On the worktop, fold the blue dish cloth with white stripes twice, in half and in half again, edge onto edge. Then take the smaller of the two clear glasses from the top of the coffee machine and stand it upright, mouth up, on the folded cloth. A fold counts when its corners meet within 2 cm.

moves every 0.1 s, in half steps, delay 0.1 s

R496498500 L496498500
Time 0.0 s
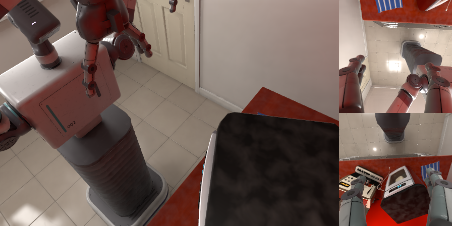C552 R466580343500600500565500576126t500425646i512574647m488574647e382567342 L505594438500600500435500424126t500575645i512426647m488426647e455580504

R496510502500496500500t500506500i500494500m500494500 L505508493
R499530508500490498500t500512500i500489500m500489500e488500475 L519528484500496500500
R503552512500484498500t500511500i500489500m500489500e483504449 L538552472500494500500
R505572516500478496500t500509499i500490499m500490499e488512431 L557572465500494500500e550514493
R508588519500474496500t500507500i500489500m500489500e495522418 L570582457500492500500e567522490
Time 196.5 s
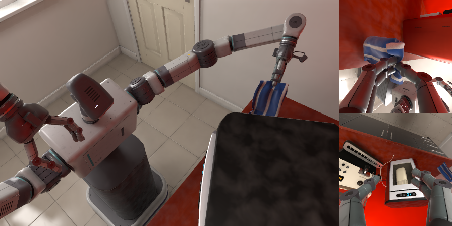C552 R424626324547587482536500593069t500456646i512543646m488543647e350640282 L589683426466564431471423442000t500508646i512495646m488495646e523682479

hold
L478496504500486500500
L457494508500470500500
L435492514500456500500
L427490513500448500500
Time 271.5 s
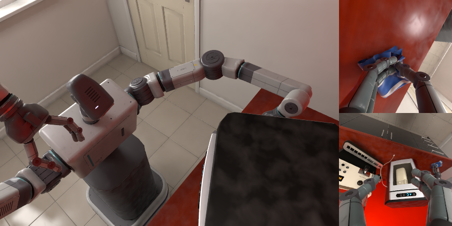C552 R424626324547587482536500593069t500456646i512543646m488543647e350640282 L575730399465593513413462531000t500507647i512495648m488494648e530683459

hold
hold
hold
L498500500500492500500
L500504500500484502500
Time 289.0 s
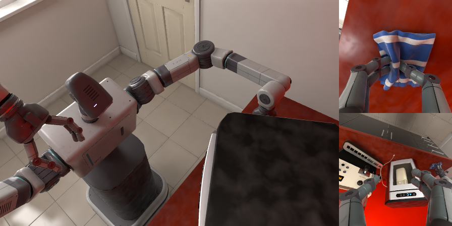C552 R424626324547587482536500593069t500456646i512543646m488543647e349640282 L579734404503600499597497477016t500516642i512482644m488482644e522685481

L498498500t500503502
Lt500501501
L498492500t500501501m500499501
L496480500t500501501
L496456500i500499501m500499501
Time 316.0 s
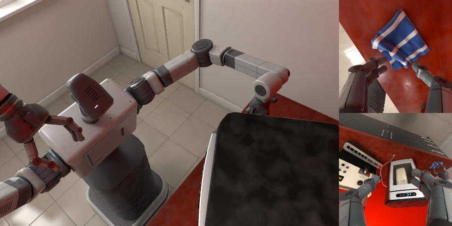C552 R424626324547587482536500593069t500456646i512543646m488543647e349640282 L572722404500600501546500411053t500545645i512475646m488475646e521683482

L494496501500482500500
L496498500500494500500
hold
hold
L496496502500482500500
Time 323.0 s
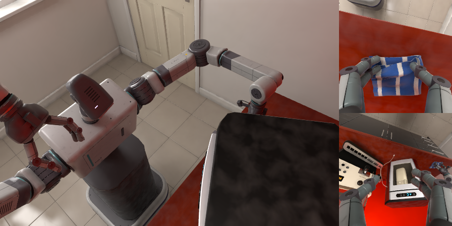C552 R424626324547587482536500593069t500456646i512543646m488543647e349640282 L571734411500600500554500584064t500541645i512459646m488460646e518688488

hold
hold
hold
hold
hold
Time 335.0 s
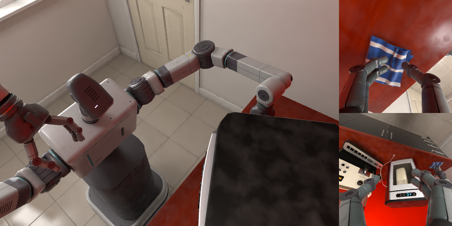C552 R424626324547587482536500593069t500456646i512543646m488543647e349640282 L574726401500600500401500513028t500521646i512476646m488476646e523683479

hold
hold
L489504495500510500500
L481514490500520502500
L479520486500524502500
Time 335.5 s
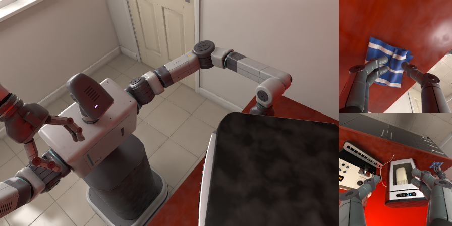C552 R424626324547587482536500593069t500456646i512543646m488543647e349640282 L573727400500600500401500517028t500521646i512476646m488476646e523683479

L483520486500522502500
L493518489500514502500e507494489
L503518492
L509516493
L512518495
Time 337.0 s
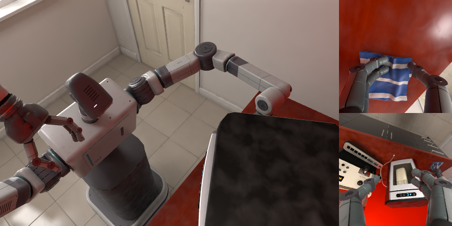C552 R424626324547587482536500593069t500456646i512543646m488543647e349640282 L573734396498600500404498530040t500535646i512477646m488478645e524684476

hold
hold
Lt500506500
hold
hold
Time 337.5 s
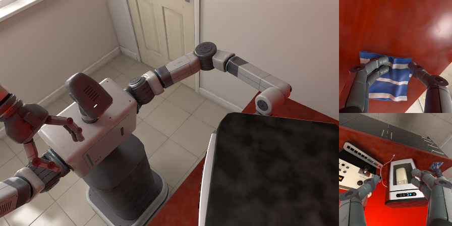C552 R424626324547586482536500593069t500456646i512543646m488543647e349640282 L573734396498600500404499530043t500538646i512477646m488478645e524684476

hold
hold
hold
hold
hold
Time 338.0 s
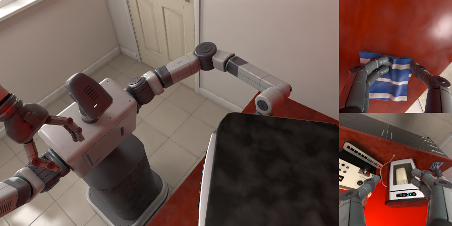C552 R424626324547586482536500593069t500456646i512543646m488543647e349640282 L573734396498600500404499530046t500541646i512477646m488478645e524684476

hold
L498478502
L496454504502498500500
L491450509500484500500
L485462515500470500500
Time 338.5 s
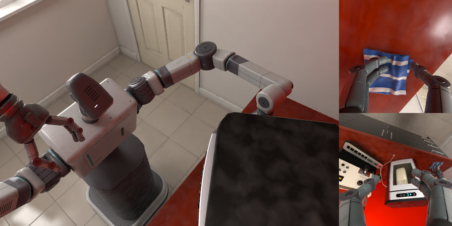C552 R424626323547587482536500593069t500456646i512543646m488543647e349640282 L573729397499600501404498528047t500541646i512476646m488476646e524683476

L482472524500458500500
L480476526502450498500
L480478528502446498500
L481476530500444500500
L483476530500446500500
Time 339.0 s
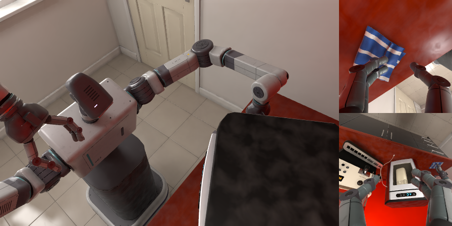C552 R424626324547587482536500593069t500456646i512543646m488543647e349640282 L569722403499600500401499485047t500541646i512476646m488476646e522683481

L483478530500446498500
L482480526500450498500
L482480526500454500500
L486484519502464500500
L489490513502474500500
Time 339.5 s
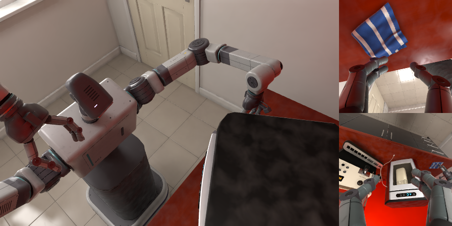C552 R424626324547587482536500593069t500456646i512543646m488543647e349640282 L565718411500600499418500443047t500541646i512476646m488476646e518686488

L492494505
L496496502500496500500
L498496500
hold
L498496500500498500500
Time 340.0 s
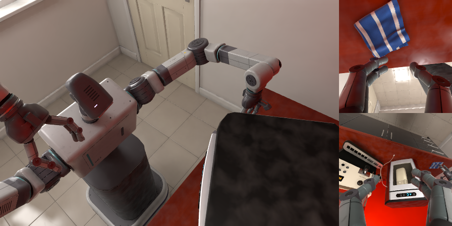C552 R424626324547587482536500593069t500456646i512543646m488543647e349640282 L564717412500600500423500436047t500541646i512476646m488476646e518686489

L498500504500482500500e498494500
Re510504497 L499502510500460500500
L498504518500438500500e493506509
L500510524500420500500e491508513
L502506526500414498500
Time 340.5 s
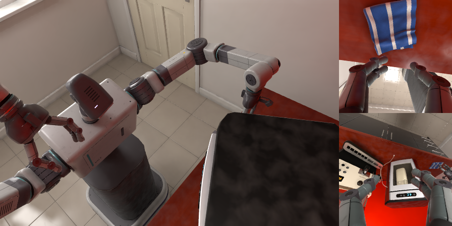C552 R424626323547587482536500593069t500456646i512543646m488543647e350640282 L565719415500600500449500414047t500541646i512476646m488476646e517687490

L499508530500412500500
L497510532500410500500
L499508530500410500500
L501508528500410500500
L501508528502410500500
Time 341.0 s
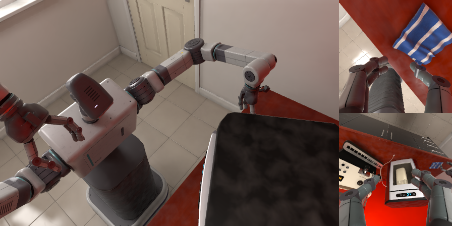C552 R424626324547587482536500593069t500456646i512543646m488543647e350640282 L565722423500600500527500404047t500541646i512476646m488476646e513691495

L501508528502408500500
L501510528500410500500
L501510528500410500500
L500508526500412500500
L500508524500416500500
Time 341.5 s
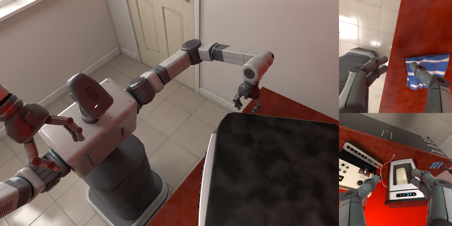C552 R424626324547587482536500593069t500456646i512543646m488543647e350640282 L566725430500600500589500455047t500541646i512476646m488476646e510694499

L500508522500424500500
L500504518500444500500
L499502512500464500500
L499498506500482500500
hold
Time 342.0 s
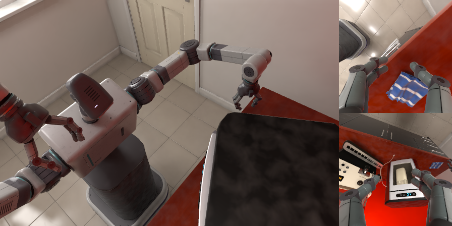C552 R424626324547587482536500593069t500456646i512543646m488543647e350640282 L567727435499600500600501507047t500541646i512476646m488476646e507697502

hold
hold
L496496500t500492500i500485501m500485501
hold
Lt500493500i500485500m500485500
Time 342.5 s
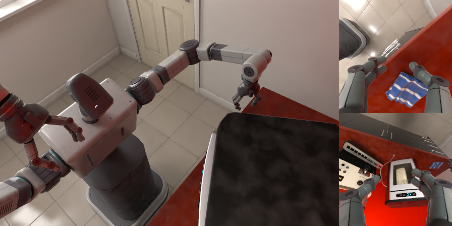C552 R424626324547587482536500593069t500456646i512543646m488543647e350640282 L567727435499600500600501507051t500537646i512469647m488469647e507697502

Li500490499m500490499
hold
hold
hold
hold
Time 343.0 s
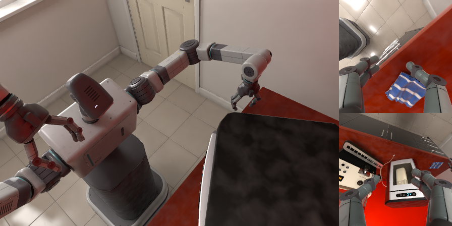C552 R424626324547587482536500593069t500456646i512543646m488543647e350640282 L567727435499600500600501507059t500532646i512456647m488456647e507697502

hold
L499496488502486500500
L499496472504472500500
L500496456504458500500
L501498448504450502500
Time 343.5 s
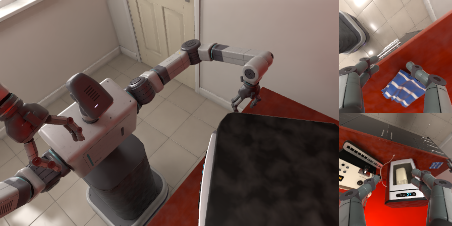C552 R424626324547586482536500593069t500456646i512543646m488543647e350640282 L567727431499600501598500521059t500532646i512456647m488456646e509695500

L503498445504446502500
L503496445504444502500
L503496447504444502500
L504496451504450502500
L501502462502462502500
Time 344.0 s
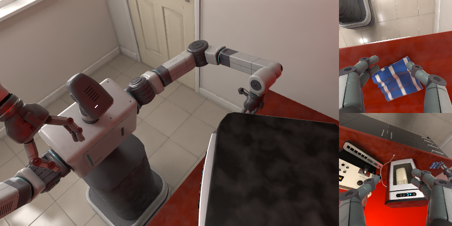C552 R424626324547587482536500593069t500456646i512543646m488543647e350640282 L569727417496600505576500565059t500532646i512456647m488456646e517690490

L500508474500476500500
L499518488500486500500
L498524496
L498516500
hold
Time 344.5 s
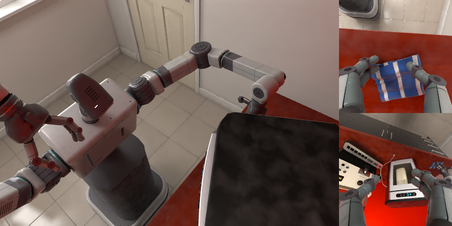C552 R424626324547587482536500593069t500456646i512543646m488543647e350640282 L569732412494600505564500577059t500532646i512456647m488456646e520689486

hold
L500504502
L502512504e502494500
L502510504
hold
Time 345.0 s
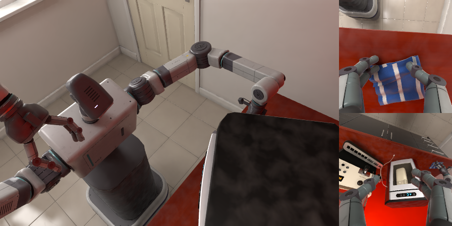C552 R424626324547587482536500593069t500456646i512543646m488543647e350640282 L570734413494600505564500576058t500531645i512456647m488456646e520689486

hold
hold
Lt500507500
hold
hold
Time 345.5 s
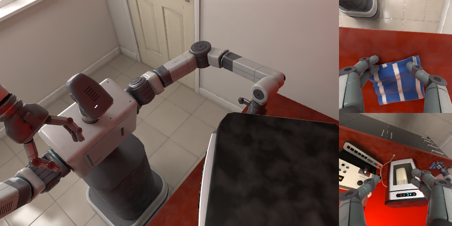C552 R424626323547587482536500593069t500456646i512543646m488543647e350640282 L570734413495600505564500576061t500534645i512456647m488456646e520689486

hold
hold
hold
hold
hold
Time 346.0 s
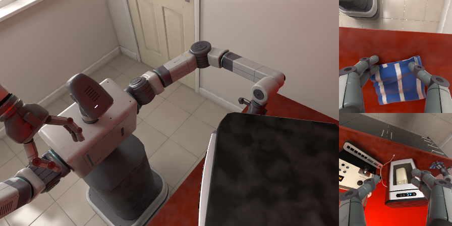C552 R424626324547587482536500593069t500456646i512543646m488543647e350640282 L570734413495600504565500576064t500537645i512456647m488456646e520689486

hold
Lt500509500
hold
hold
hold
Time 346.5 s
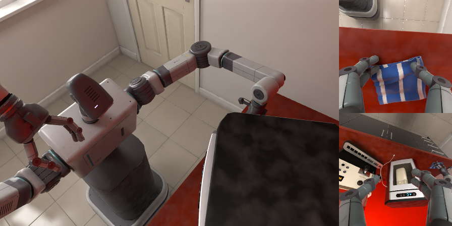C552 R424626324547587482536500593069t500456646i512543646m488543647e350640282 L570734413494600504565500576069t500542645i512456647m488457646e520689486

hold
hold
hold
hold
hold
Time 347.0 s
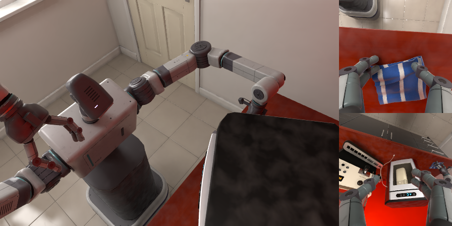C552 R424626324547587482536500593069t500456646i512543646m488543647e350640282 L570734413494600504565500576070t500544645i512456647m488457646e519689486

L496496500507502493500
L494494499513502489500
L494492497515502489500
L494490497515502489500
L494492497515500489500
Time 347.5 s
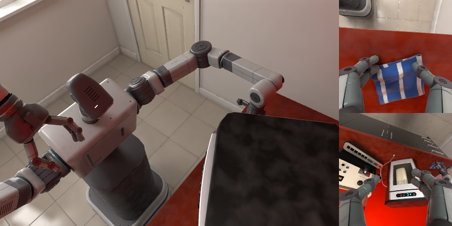C552 R424626324547587482536500593069t500456646i512543646m488543647e350640282 L570733412501599512565490575072t500545645i512456647m488457646e520688485

L494494499513500489500
hold
L496498500
hold
hold
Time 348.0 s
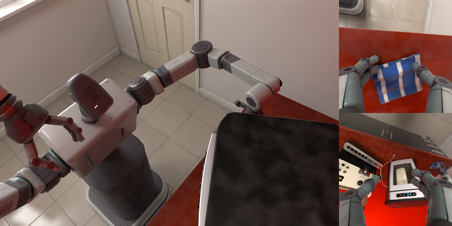C552 R424626324547587482536500593069t500456646i512543646m488543647e350640282 L569732412507598519564481574072t500545645i512456647m488457646e521687484

L492476505
L483456512496500500500
L461460532484500505500
L438478552477500510500
L437492554477500510500
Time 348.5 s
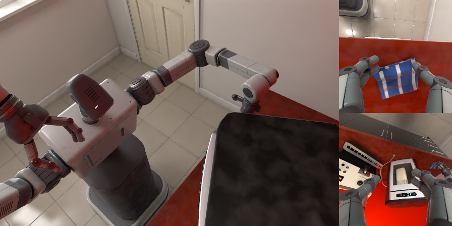C552 R424626323547587482536500593069t500456646i512543646m488543647e350640282 L564726416504599512565488575072t500545645i512456647m488456646e518688488

L450498541481500508500
L472498519488500505500
L488498505
hold
hold
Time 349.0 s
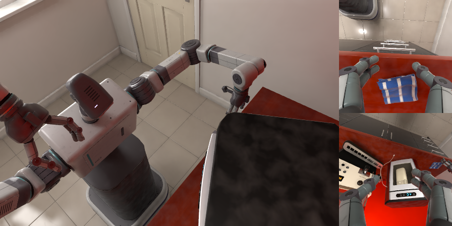C552 R424626323547587482536500593069t500456646i512543646m488543647e350640282 L555726423500600500565500576072t500545645i512456647m488456646e509695500

L525498486496500504500
L552500471491500507500
L557508467491500507500
L544514476492500505500
L523518490496500502500
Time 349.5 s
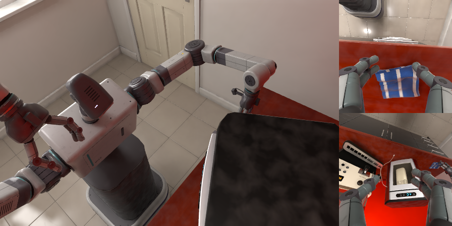C552 R424626324547587482536500593069t500456646i512543646m488543647e350640282 L565727418495600495565507576072t500545645i512456647m488456646e513693495

L506518499
L498520502
L496522500
L496516500
hold
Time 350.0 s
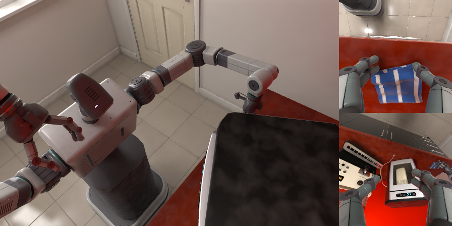C552 R424625324547586482536500593069t500456646i512543646m488543647e350640282 L567733417494600494565508576072t500546645i512456647m488456646e514693494

hold
hold
L500500496
L499498492
L499498490
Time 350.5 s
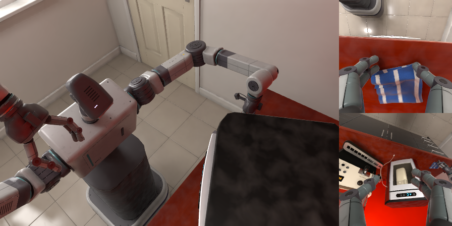C552 R424626324547587482536500593069t500456646i512543646m488543647e350640282 L567733417495600494565508576073t500546645i512456647m488456646e514693494

L499498490
L497498492
hold
hold
hold
